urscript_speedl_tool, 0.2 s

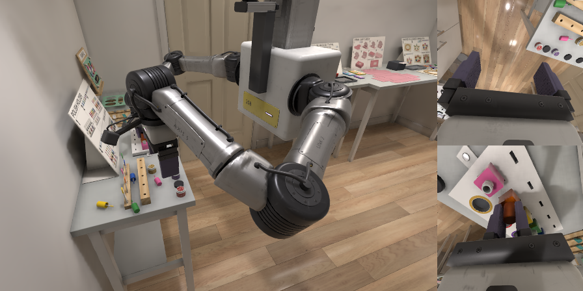R -356 537 949, 0 100 0, -99 0 12, 19. L -131 316 442, 0 100 0, -47 0 88, 94. Base. Camera 601, 0 53 85, 100 0 0

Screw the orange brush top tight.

speedl(in_tool([0.000, 0.000, 0.000, 0.00, 0.00, 0.00]), a=5) # right
rq_move(162) # right
speedl(in_tool([0.000, 0.000, 0.000, 0.00, 0.00, 0.00]), a=5) # left
rq_move(0) # left
set_base([0.000, 0.000, 0.00])
